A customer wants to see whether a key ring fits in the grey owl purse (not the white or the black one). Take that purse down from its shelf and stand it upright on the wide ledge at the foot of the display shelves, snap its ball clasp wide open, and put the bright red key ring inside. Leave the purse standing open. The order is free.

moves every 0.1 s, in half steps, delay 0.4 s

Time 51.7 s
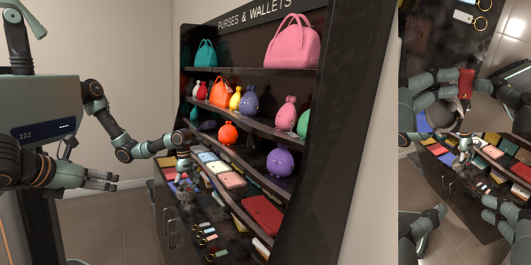C516 R442570376536556575593486465046t500468645i512531647m488531647e364587356 L490627470513598483416502445015t500518629i512486630m488485630e416600510

L505508541469546498500
L522528545466546497500
L528534544466546497500
L527532541470542496500
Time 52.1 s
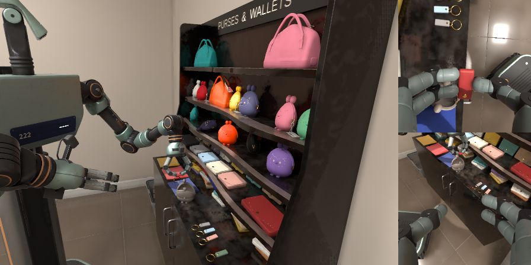C516 R442570376536556575593486465046t500468645i512531647m488531647e364587356 L480614477509592462404498472015t500518629i512486630m488485630e415592540

L522526534472536495500
L514520527481528495500
L506512515489518496500i500503500m500503500
L502504505495508498500
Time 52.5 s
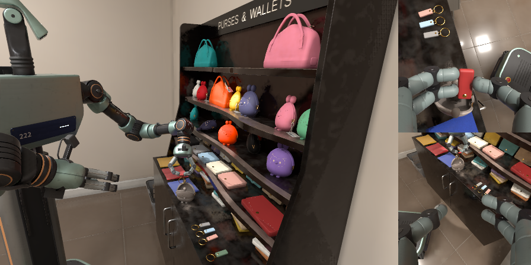C516 R442570376536556575593486465046t500468645i512531647m488531647e364587356 L485621485494581441400497505015t500518629i512486630m488485630e416584551

Li500503499m500503499
Lt500496499m500503499
hold
hold
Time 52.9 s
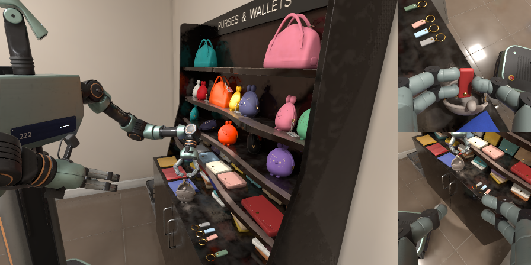C516 R442570376536556575593486465046t500468645i512531647m488531647e364587357 L487624489487574434402500519014t500517629i512487631m488486631e418584549

hold
hold
hold
hold
